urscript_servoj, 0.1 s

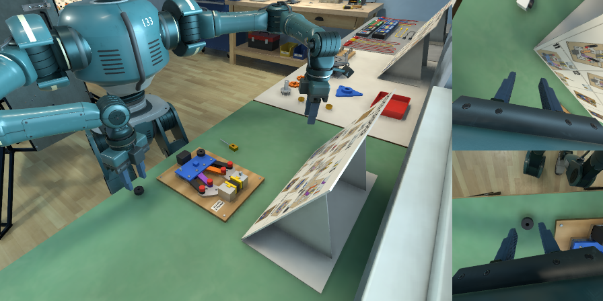R joints 84 44 -101 130 -103 81 -118, 319 -138 873, 0 0 -100, -42 91 0, 41. L joints 95 62 -96 90 -88 88 75, 485 370 953, 0 -1 -100, 73 -68 0, 44. Torso joints 384. Base. Camera 873 -245 1352, -63 48 -61, 62 79 -2
servoj([1.4730, 0.7756, -1.7681, 2.2668, -1.7965, 1.4149, -2.0544]) # right
rq_move(161) # right
servoj([1.6496, 1.0864, -1.6696, 1.5763, -1.5278, 1.5432, 1.3086]) # left
rq_move(152) # left
set_torso([0.384])
set_base([0.000, 0.000, 0.0000])

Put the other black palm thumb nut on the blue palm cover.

servoj([1.6357, 1.0633, -1.6590, 1.4030, -1.5371, 1.5454, 1.5856]) # left
set_base([0.000, 0.000, 0.0002])
